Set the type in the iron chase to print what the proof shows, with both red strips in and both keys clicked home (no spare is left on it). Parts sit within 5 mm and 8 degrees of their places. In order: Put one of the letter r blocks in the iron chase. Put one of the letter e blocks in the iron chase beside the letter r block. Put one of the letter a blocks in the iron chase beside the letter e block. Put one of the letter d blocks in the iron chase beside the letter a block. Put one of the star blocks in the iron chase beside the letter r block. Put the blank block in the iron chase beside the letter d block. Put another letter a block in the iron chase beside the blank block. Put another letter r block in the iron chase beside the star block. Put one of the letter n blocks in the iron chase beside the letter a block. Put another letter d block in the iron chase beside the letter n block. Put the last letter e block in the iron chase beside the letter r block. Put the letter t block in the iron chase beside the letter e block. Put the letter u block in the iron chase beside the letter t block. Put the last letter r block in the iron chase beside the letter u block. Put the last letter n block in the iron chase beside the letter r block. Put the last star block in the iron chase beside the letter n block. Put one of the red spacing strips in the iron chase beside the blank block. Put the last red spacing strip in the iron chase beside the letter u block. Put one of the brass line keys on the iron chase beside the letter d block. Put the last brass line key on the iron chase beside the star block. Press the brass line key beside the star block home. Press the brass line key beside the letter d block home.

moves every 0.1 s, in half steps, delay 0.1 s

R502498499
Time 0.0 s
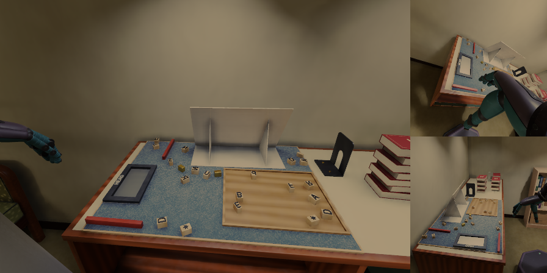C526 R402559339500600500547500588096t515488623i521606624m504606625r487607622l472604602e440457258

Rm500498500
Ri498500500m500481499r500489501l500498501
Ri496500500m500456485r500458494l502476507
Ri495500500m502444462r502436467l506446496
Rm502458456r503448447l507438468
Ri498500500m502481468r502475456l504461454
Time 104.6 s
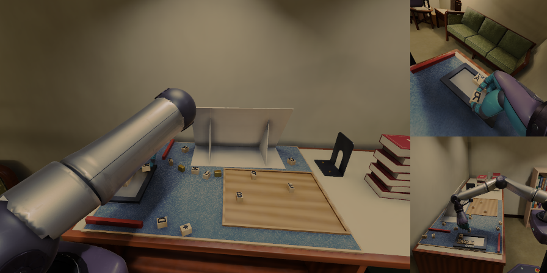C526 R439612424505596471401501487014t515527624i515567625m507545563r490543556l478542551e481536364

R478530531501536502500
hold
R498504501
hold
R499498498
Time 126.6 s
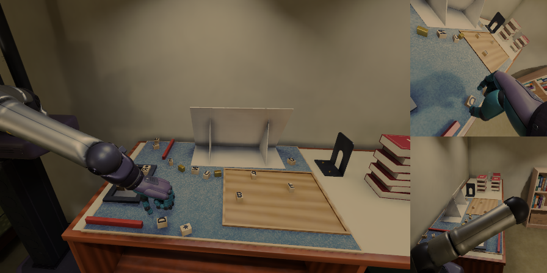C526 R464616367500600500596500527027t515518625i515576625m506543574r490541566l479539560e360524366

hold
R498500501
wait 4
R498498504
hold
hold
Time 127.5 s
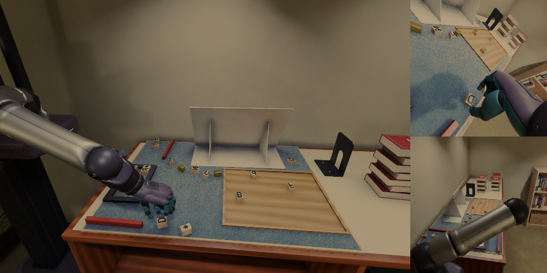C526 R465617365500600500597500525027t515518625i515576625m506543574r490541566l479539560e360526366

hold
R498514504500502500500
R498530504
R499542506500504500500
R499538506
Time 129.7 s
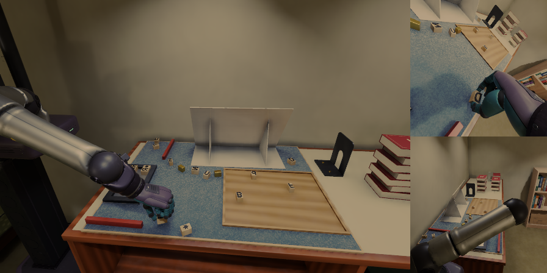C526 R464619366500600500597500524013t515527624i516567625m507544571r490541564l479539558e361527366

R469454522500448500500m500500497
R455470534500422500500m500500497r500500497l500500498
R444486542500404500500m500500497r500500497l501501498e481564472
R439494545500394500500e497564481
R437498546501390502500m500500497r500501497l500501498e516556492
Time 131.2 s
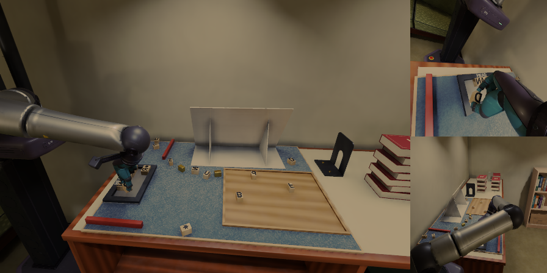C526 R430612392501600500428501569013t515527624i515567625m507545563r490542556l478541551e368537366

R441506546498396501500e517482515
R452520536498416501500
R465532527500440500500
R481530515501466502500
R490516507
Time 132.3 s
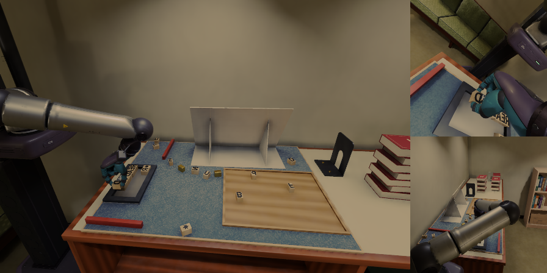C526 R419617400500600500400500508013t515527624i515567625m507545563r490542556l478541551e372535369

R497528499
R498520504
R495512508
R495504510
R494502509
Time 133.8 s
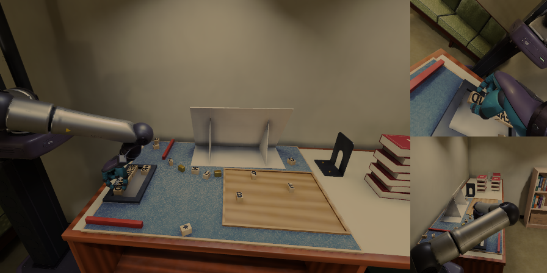C526 R418621401500600499400500509020t515523624i514571625m507545563r490542556l478541551e373537369

R497442514500530500500m500498508r500499507l501498506
R499446524500558500500m500500506l500499503
R500454533500582500500m500501504r500500504e463486484
R510460537502600499500r500500502l500500502
R520462537502610499500r500500502
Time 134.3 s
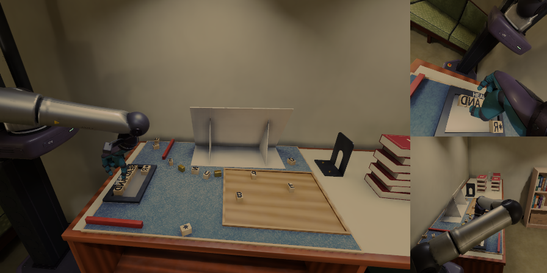C526 R418610406500600499410501544027t515518624i515576626m507543573r490540564l478540556e368531368

R531460537502614499500m500500501r500500502
R542458535502614499500l500500502e450474485
R551458534502614499500e449470488
R559458531502616499500
R565460529502616499500l501499501
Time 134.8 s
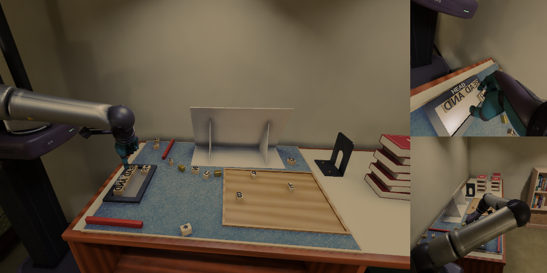C526 R427601413500600499473501596027t515518624i515576626m507543574r490540566l478540559e358526365

R569462529502616499500
R570466531501614497500
R571470532501614497500
R571476535501614497500
R569482536501614497500
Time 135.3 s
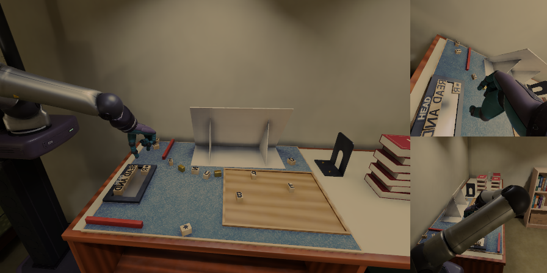C526 R442594419498600500555501583027t515518624i515576626m507543574r490540566l479539560e352511370

R561488534498606497500
R554492532498596497500
R546494530498584497500e553408673
R536496526499572496500e548434665
R527500523498562497500e541452657
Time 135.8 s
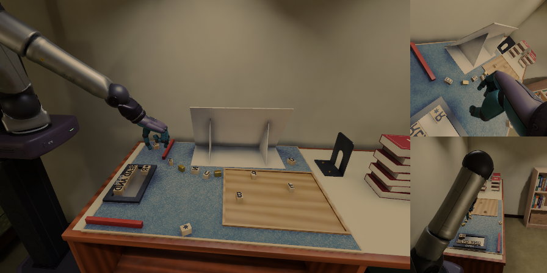C526 R454593427498600500597502525027t515518624i515576626m507543574r490540566l479539560e361486400

R523502521498556497500e538468657
R521502522498554497500e535480656
R520506523498554497500e532492656
R516508525496554498500e529504651
R515510526496552498500
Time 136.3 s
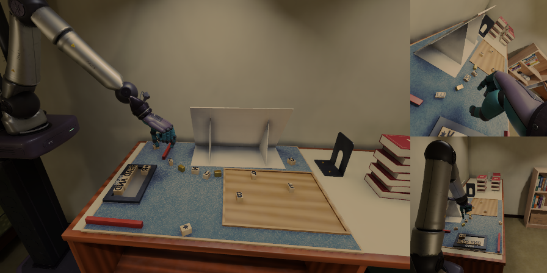C526 R459595432499600501598501483027t515518624i515576626m507543574r490540566l479539560e370479432

R515512526497552499500
R512524533497564499500e527538628
R508538545497582499500e530554638
R501554559497596499500
R492568568496604498500
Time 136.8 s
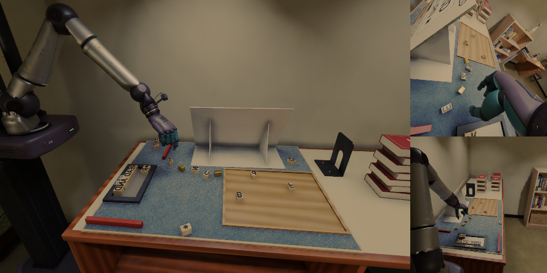C526 R462601439499600501578501438027t515518624i515576626m507543574r490540566l479539560e375485459

R482578564497594499500
R482582550497570499500
R486566530498544501500
R492538513
R495514503500508500500
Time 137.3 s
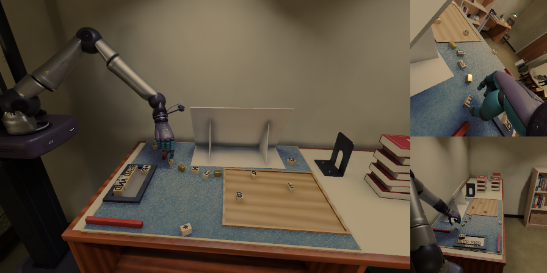C526 R460616451500600500534500406027t515518624i515576626m507543574r490540566l479539560e383502481

hold
R497500499
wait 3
R498498497
hold
hold
R498514497
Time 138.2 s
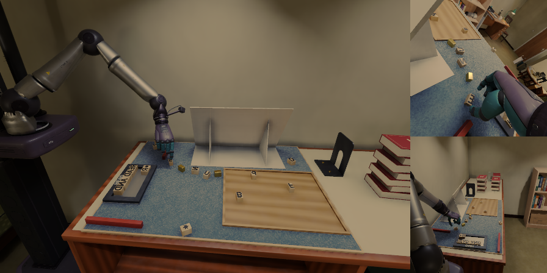C526 R459617451500600500532500405027t515518624i515576626m507543574r490540566l479539560e384504482

R499530496500502500500
R499542496
R501540497502504499500
R499528498
hold
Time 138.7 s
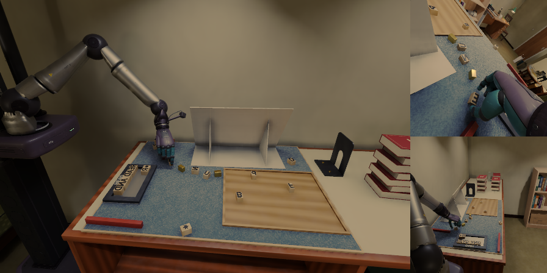C526 R460624450500600500531500405027t515518624i515576626m507543574r490540566l479539560e387508483

R496502498500500500500
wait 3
R499500498t500505500i500494500
hold
Ri500494500
R497500499t500504500i500494500
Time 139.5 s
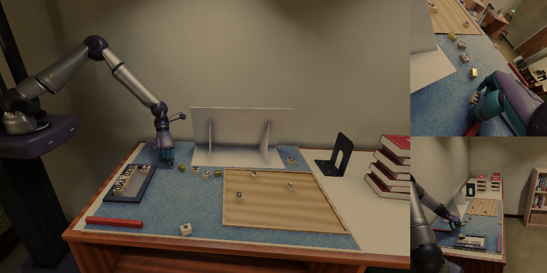C526 R460625450500600500530500405022t515521624i515572626m507543574r490540566l479539560e387510484

Rt500504500i500494500
Rt500504500i500494500
Rt500499500i500498500
R499494498t500504499i501494498m499500499l500500499
R499470498t501510498i502489497m500500497r500500497l500500497
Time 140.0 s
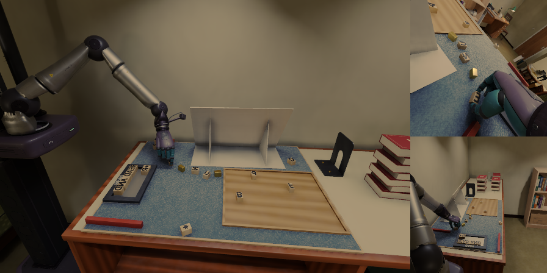C526 R460625450500600500530500405016t515524625i515567626m507543574r490540566l479539560e387510484

R496442498t501514497i502487496l501500497
R488430496500506500500m500500497r500500497
R475434490500516500500t501514497m500500497r500500497l501501497
R443454478500538500500i502488497m500500497
R413472466500562500500m500500497r500500497
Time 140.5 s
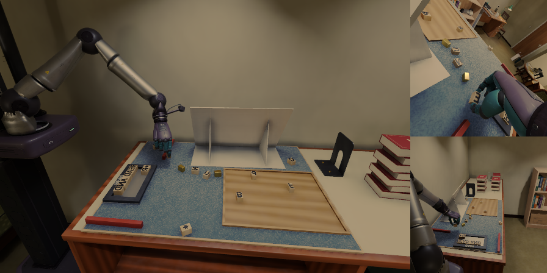C526 R457614450500600500525500403014t515525624i515565625m507544570r490540562l479539556e383503482

R398486454500584500500m500500497r500500497l500500498e490486492
R403494451500596500500e506496484
R418498448501602502500m500500497r500501497l500500498
R436500449501604502500
R456500450501606502500
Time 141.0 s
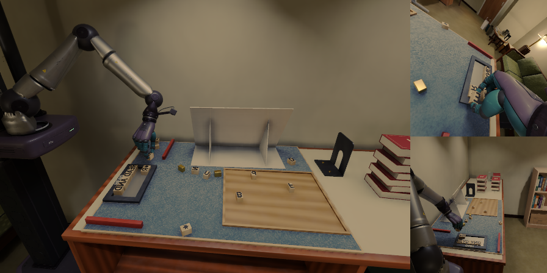C526 R438612440501600500462500408014t515525624i516565625m507544565r490541558l479540553e381500480

R471500452501606502500t502513497m500501498r499501499l500501499
R484500453501606502500
R491500453501604502500
R498502453500602500500r500501499l500501499
R505506456500596500500
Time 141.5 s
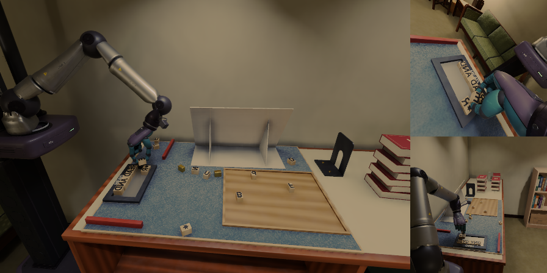C526 R433612430500600500408500462015t515525624i516565625m507545563r490542557l478541552e392506471

R505520463500578500500
R504532473502556499500
R500530486502532499500
hold
hold
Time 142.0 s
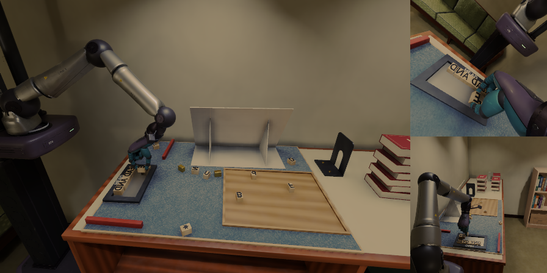C526 R434617425500600500400500508015t515525624i516565625m507545563r490542556l478542551e400513460

hold
hold
R498510497503500501500
R496520498506502501500
R496526498507504500500
R497526499509504499500
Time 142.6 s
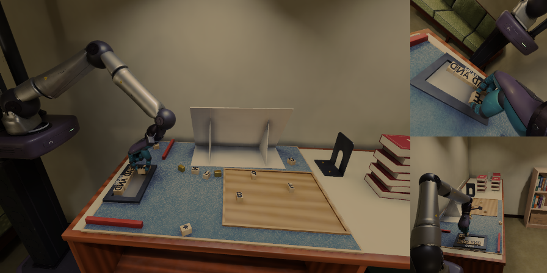C526 R434618425500600501400500509015t515525624i516565625m507545563r490542556l478542551e401514459

R501520504506504498500
R502512506
R503506508
R503500505
R502500503
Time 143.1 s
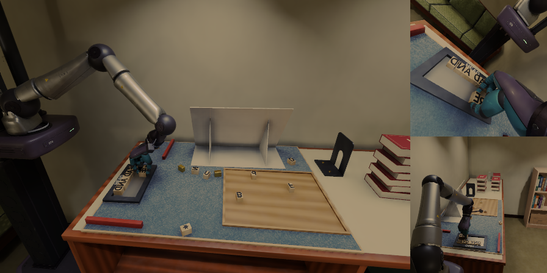C526 R435622426500600505401500512015t515525624i516565625m507545563r490542556l478542551e403517458

hold
hold
hold
R499498498t501509498i501490497
R499496498t500503499i500496499
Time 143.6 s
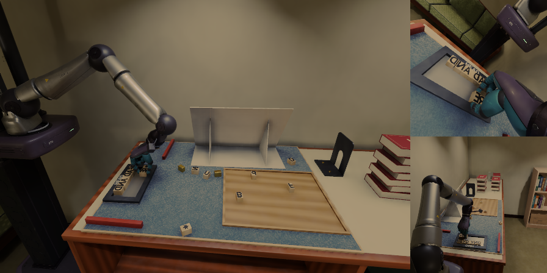C526 R435623426500600505401500512014t516526624i516566626m507545563r490542556l478542551e403517458

Rt500499500i500501500
R497494499t500497500i500503500
R497482499t500495500i500505500
R497466502t500491500i500510500m500499505r500500503l500499504
R497452514502496499500t500495500i500507500m500498507r500499504l500499503
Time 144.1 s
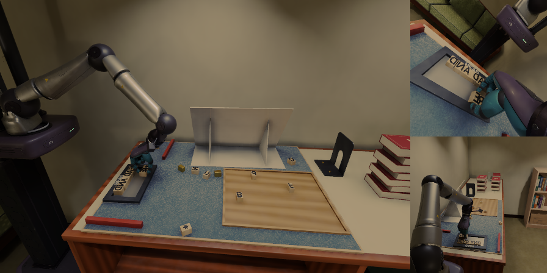C526 R435622426500600505401500512019t515523624i515569626m507545563r490542556l478542551e402516458

R497448533503490501500m500499508r500500505l501498506
R498460570506478501500m500500506r500500504l500499503
R499476608507470500500m500501504r500500504l500500503
R500490636510462501500r500500502l500500502
R501496648512458500500r500500502
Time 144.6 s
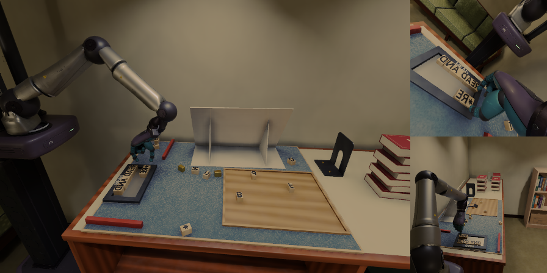C526 R435613437500600507400500501027t515518624i515576626m507543573r490542562l478540557e397510463

R499498651513456501500
R499500651513458501500m500500501l501500501
R499500649512458504500r500499501
R499504641512460504500
R499518615509468503500r500499501l500500501
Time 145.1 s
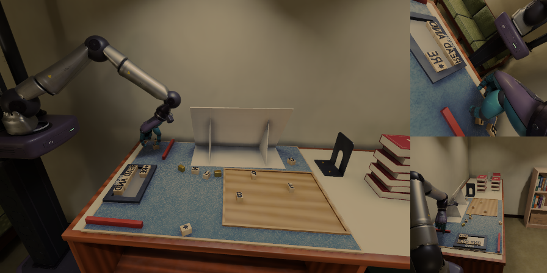C526 R435613470495599515405500470027t515518624i515576626m507544574r490542565l479539559e392510477

R498530580507478503500r500499501
R499528542503488501500
hold
R498504504502498499500
hold
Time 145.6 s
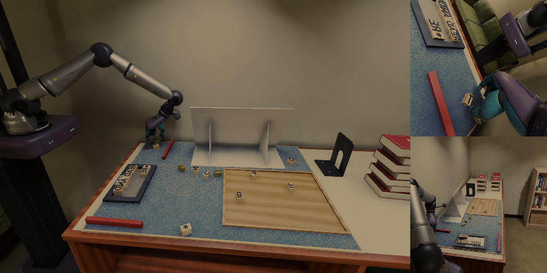C526 R435617487490598518411500455027t515518624i515576626m507544574r490540566l478539560e392516483

hold
hold
R499514498
R499530498
R499542498500502500500
R499540498
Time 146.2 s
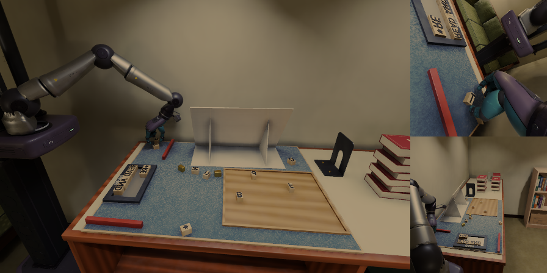C526 R435621487491598518411500454027t515518624i515576626m507544574r490540566l478539560e392518484

R499528498
R499512498
hold
hold
Rt500505500i500494500
R499500498
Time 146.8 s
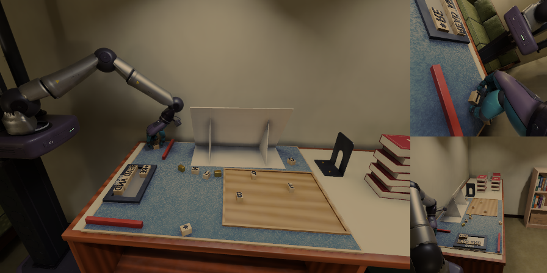C526 R436625487491598518411500455027t515518624i515576626m507544574r490540566l478539560e394521484

Ri500494500
Rt500504500i500494500
Rt500504500i500494500
Ri500494500
Rt499500500i500498500
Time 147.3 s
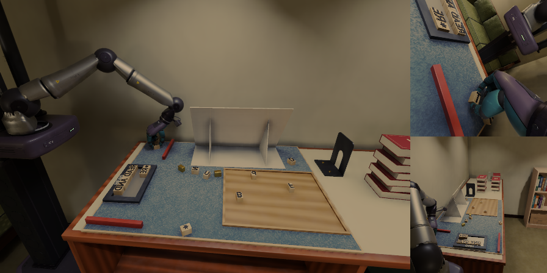C526 R436625487491598518411500455016t516524624i515567626m507544574r490540566l478539560e394522484

R496494498t500504499i501494498m500500499l500500499
R496470498t500510498i501489497m500500497r500500497l500500497
R498444497t501514497i502487496l501500497
R500430488500502500500m500500497r500500497
R499434472500506500500t502515497i502488497m500500497r500500497l501501498
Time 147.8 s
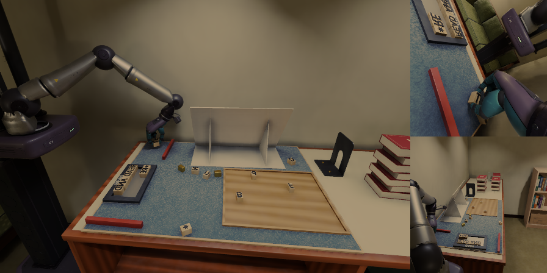C526 R436620487491598519411500455015t515524624i515565625m507544572r490540563l479539557e393519484

R496452436500514500500t501514497m500500497l501500498
R495472401500522500500m500500497r500500497l500500498
R493486373500530500500i501486496m500500497r500500497l500500498
R494494358500532500500
R492496352500534500500m500500497r500501497l500501498
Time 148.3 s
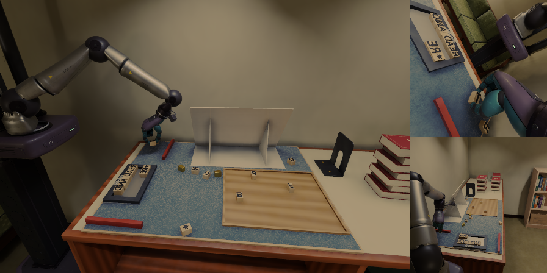C526 R435612470494598520405500468014t515525624i515565626m507544567r490540559l479540554e392510476

R494498351500534500500
R492498352500534500500i502487496m500500497l500501498
R492498352500534500500
R491500355500534500500m500501498r499501499l500501499
R492506364500532500500
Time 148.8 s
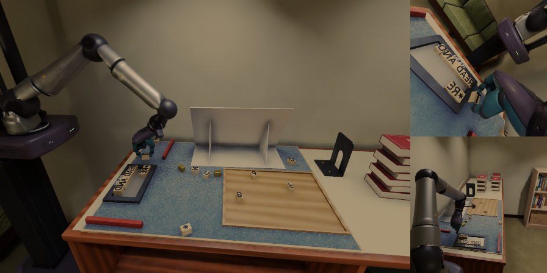C526 R435612438499598521400500493014t515525624i515565625m507544563r490541557l478541552e397508461

R495520393500524500500
R496534428500516500500r500502499
R496528462
R496516483
hold
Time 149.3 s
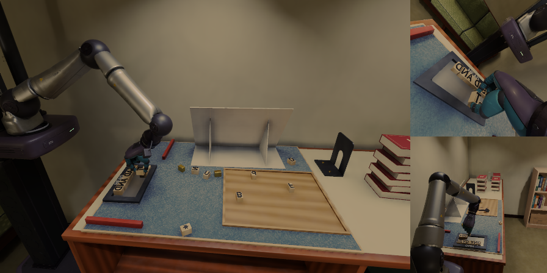C526 R434617420501598521400500508015t515525624i515565625m507545563r490543556l478542551e402513448

R497500499
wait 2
R496510501
R494520502502502499500
R492528503
R496528501
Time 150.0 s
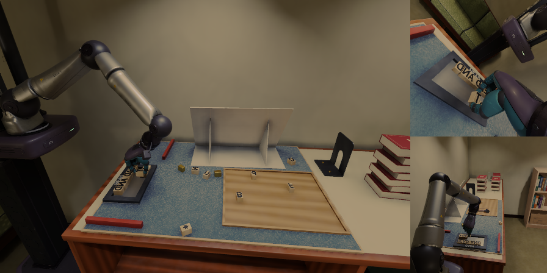C526 R434618420502598521400500508015t515525624i515565625m507545563r490543556l478542551e403514448

R501522504
R504512507
R503506508
R502502506
hold
